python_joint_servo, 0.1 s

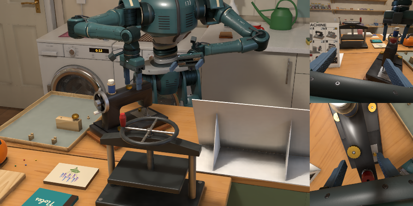R joints 94 60 -91 98 -88 93 -73, 469 -321 211, 0 0 -100, -94 -35 0, 69. L joints 65 28 -101 127 -29 -63 -99, 414 -74 229, 76 -64 -6, -64 -74 -21, 110. Torso joints 479. Base. Camera 2088 -742 888, -87 27 -42, 31 95 -3
right.servo_j([1.641, 1.053, -1.586, 1.712, -1.529, 1.614, -1.268])
right.gripper.move(0.069)
left.servo_j([1.143, 0.480, -1.771, 2.223, -0.511, -1.097, -1.735])
left.gripper.move(0.110)
torso.move(0.479)
base.move(0.000, 0.000, 0.000)

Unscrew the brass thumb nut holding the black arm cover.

right.servo_j([1.631, 1.057, -1.643, 1.717, -1.544, 1.547, -1.270])
left.servo_j([1.146, 0.481, -1.769, 2.225, -0.507, -1.097, -1.736])
torso.move(0.478)
